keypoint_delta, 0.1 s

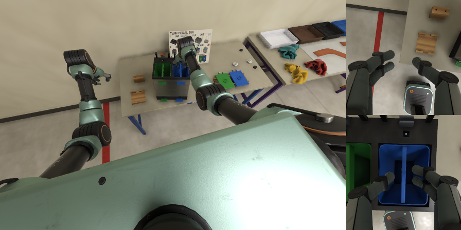R 59 597 660, -2 91 41, 100 -1 7, 31, tips 0 -25 145, 12 23 147, -12 24 147. L -422 545 475, -19 92 34, 94 7 34, 31, tips 0 25 146, 12 -23 147, -12 -24 147. Base. Camera 922, 0 91 42, 100 0 0

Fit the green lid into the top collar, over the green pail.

R501487498503503487491499501t500500500i500501500m500500500 L498499499503504490508501508t500500500i500500500m500500500 B500500500
